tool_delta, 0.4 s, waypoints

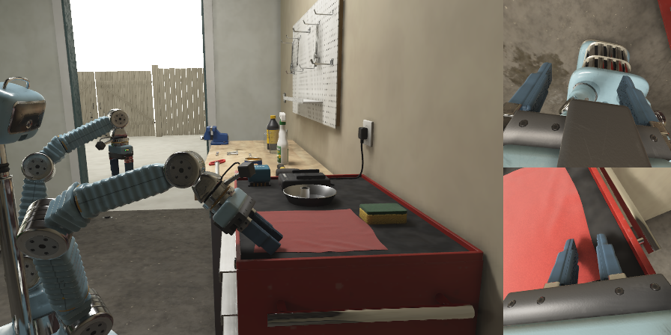R 37 295 715, 76 64 -11, -18 5 -98, 28. L -504 324 1459, 0 100 0, 74 0 -67, 94. Camera 1274, 0 20 98, 100 2 0

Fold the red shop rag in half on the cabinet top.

R498495501500500500472 L500500500500500500500
